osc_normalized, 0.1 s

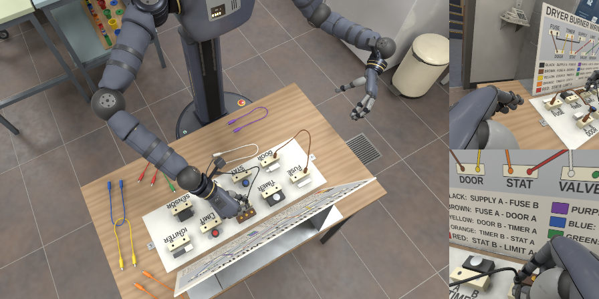R 642 -242 63, 1 61 -79, 100 -3 -2, 0, tips 15 37 125, 15 59 127, 7 44 67, -10 42 59, -21 40 54. L 539 236 140, -15 -79 -59, -96 25 -9, 96, tips 15 12 123, 21 -106 124, 4 -106 125, -13 -107 122, -28 -104 102. Camera 941 -442 1131, -42 20 -89, 51 86 -4

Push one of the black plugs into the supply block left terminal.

[0.002, 0.000, -0.002, 0.000, 0.000, 0.000, 1.00, 0.000, 0.000, 0.000, 0.000, 0.000, 0.000, 0.000, -0.007, 0.010, 0.000, -0.006, 0.006, 0.003, -0.002, 0.011, 0.000, 0.000, 0.000, 0.000, 0.000, 0.000, -1.00, 0.000, 0.000, 0.000, 0.000, 0.000, 0.000, 0.000, 0.000, 0.000, 0.000, 0.000, 0.000, 0.000, 0.000, 0.000]
